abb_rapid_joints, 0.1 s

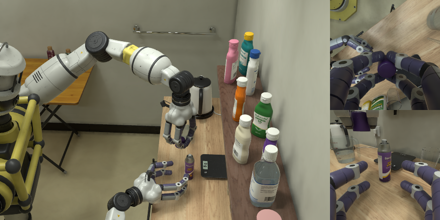R joints 45 29 -64 119 -5 -47 147, 781 48 74, 81 57 -14, 57 -82 0, 85, tips 29 -55 234, 29 55 234, -29 55 234, -29 -54 234. L joints 123 14 -121 70 -52 84 91, 806 140 206, 0 0 -100, 69 72 0, 3, tips 30 15 232, 29 -13 231, -29 -8 231, -29 12 232. Torso joints 519. Camera 603 -1270 1439, 7 80 -59, 100 -9 0
T_ROB_R: MoveAbsJ [44.9,29.1,-63.7,118.5,-5.3,-46.6,147.0], vmax, fine, tool0;
T_ROB_R: g_MoveTo 84.7;
T_ROB_R: Set_thumb [29.5,-55.4,234.1];
T_ROB_R: Set_index [29.5,54.9,234.0];
T_ROB_R: Set_middle [-29.5,54.9,234.0];
T_ROB_R: Set_ring [-29.5,-54.4,234.1];
T_ROB_L: MoveAbsJ [123.2,14.3,-120.8,70.0,-52.4,83.5,90.6], vmax, fine, tool0;
T_ROB_L: g_MoveTo 2.8;
T_ROB_L: Set_thumb [30.4,15.4,232.0];
T_ROB_L: Set_index [29.5,-13.1,231.4];
T_ROB_L: Set_middle [-29.5,-8.2,230.7];
T_ROB_L: Set_ring [-29.5,11.7,232.2];
Set_torso [518.7];

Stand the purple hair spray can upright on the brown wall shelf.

T_ROB_R: MoveAbsJ [44.7,26.6,-63.1,114.6,-6.5,-44.2,146.8], vmax, fine, tool0;
T_ROB_R: g_MoveTo 88.0;
T_ROB_R: Set_thumb [29.5,-56.3,234.6];
T_ROB_R: Set_index [29.5,57.6,234.4];
T_ROB_R: Set_middle [-29.5,57.6,234.4];
T_ROB_R: Set_ring [-29.5,-57.2,234.5];
T_ROB_L: MoveAbsJ [122.2,12.0,-120.5,66.3,-52.4,84.3,89.8], vmax, fine, tool0;
T_ROB_L: g_MoveTo 0.0;
T_ROB_L: Set_thumb [29.7,3.3,226.2];
T_ROB_L: Set_index [29.5,8.3,221.7];
T_ROB_L: Set_middle [-29.5,8.0,222.3];
T_ROB_L: Set_ring [-29.5,-8.4,222.9];
